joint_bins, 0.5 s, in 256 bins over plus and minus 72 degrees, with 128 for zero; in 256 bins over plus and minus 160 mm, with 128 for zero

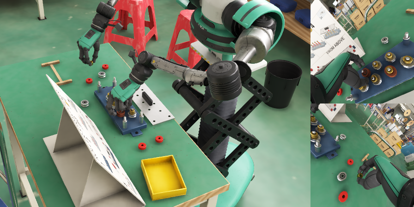R joints 72 81 -83 120 58 -44 33, 472 -278 62, 0 0 -100, 96 29 0, 9, tips 15 31 124, 24 56 125, 6 55 125, -10 43 56, -22 42 51. L joints 92 36 -105 114 41 -72 90, 486 51 51, 0 0 -100, -100 0 0, 41, tips 15 -19 124, 23 -75 125, 6 -75 125, -10 -40 66, -21 -39 59. Torso joints 245. Base. Camera 997 1160 1053, -40 -67 -62, -88 48 5

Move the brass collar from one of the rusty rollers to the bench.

121 125 124 120 125 140 122 0 128 128 128 128 128 128 128 128 128 128 128 128 128 128 128 126 127 127 126 126 129 129 111 128 128 128 128 128 128 128 128 128 128 128 128 128 128 128 128 128 128 128
